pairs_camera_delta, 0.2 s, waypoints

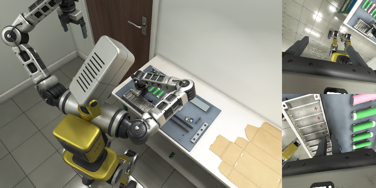R 6 15 1278, 7 52 85, 67 -66 35, 14. L -334 -314 1009, -2 60 80, 90 36 -25, 110. Base. Camera 1076, 2 -60 -80

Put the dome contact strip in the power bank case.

R: position x=+0 y=+0 z=+0 grip=+1 | L: position x=+0 y=+0 z=+0 | base forward=+0 left=+0 turn_left=+0.0
